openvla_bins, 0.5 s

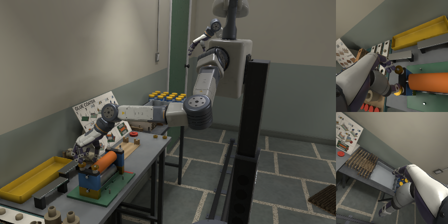R 202 -394 1882, -4 95 30, -91 -15 38, 96, tips 15 -12 123, 21 106 124, 4 106 125, -13 107 122, -28 104 102. L -318 186 1091, -4 95 30, 99 -1 16, 38, tips 15 -20 125, 23 -73 125, 6 -73 125, -10 -41 66, -21 -39 59. Base. Camera 701, 4 -95 -30

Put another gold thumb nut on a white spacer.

128 128 128 128 128 128 255 128 128 128 128 128 128 128 128 128 128 128 128 128 128 128 114 126 132 131 67 109 102 128 128 128 128 128 128 128 128 128 128 128 128 128 128 128 128 128 128
